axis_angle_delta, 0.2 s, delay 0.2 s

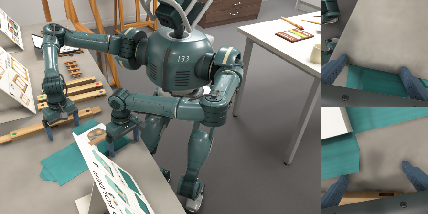R 446 -296 14, -1 -2 -100, 95 -33 0, 104. L 413 -39 14, 1 0 -100, 95 -33 1, 103. Base. Camera 1035 414 761, -72 -35 -60, -44 90 0

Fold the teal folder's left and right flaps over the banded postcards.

right position: 0.1 0.5 1.2; rotation: 0.92 -0.32 -0.24 0.4; gripper: 10.4
left position: 0.0 -0.1 -0.1; rotation: -0.25 0.67 -0.70 0.3; gripper: 10.4
base: 0.0 0.0 0.0
